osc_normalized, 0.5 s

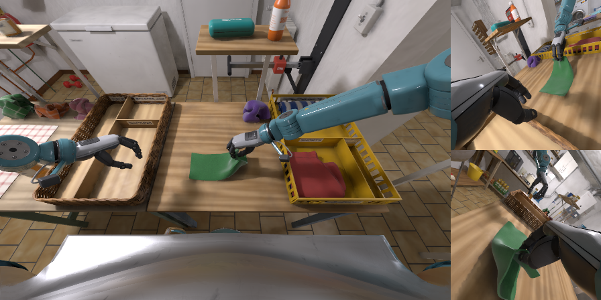R 419 -42 91, 2 21 -98, 9 97 21, 0, tips 14 42 123, 21 56 125, 4 55 124. L 360 297 159, -2 -36 -93, -82 54 -19, 26, tips 15 -27 125, 21 -67 126, 4 -67 126. Base. Head 0 57. Camera 127 0 581, 54 0 -84, 0 -100 0

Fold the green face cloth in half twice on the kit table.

[-0.006, 0.282, 0.152, -0.175, 0.017, 0.020, 1.00, 0.000, 0.000, 0.000, 0.000, 0.000, 0.000, 0.000, 0.000, 0.000, -0.034, 0.038, 0.017, -0.042, 0.013, 0.058, 0.46, 0.000, 0.000, 0.000, 0.000, 0.000, 0.000, 0.000, 0.000, 0.000, 0.000, 0.000, 0.000, 0.000, 0.000]
